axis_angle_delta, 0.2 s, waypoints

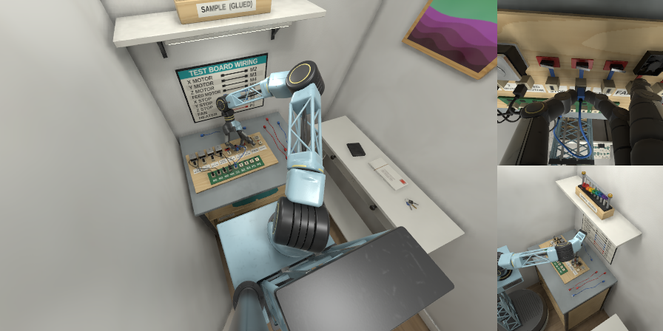R 660 -1 60, -48 -1 -88, 3 -100 0, 8, tips 0 -16 175, 30 101 175, 0 15 178, -30 107 171. Base. Camera 5 177 900, 50 -20 -84, -37 -93 0

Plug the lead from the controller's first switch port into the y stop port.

position: 0.1 0.1 0.3; rotation: 0.99 0.14 -0.06 0.2; gripper: 0.9; thumb: 0.0 -0.1 0.0; index: 0.0 0.2 -0.1; middle: 0.0 0.1 0.0; ring: 0.0 0.0 0.0
base: 0.0 0.0 0.0
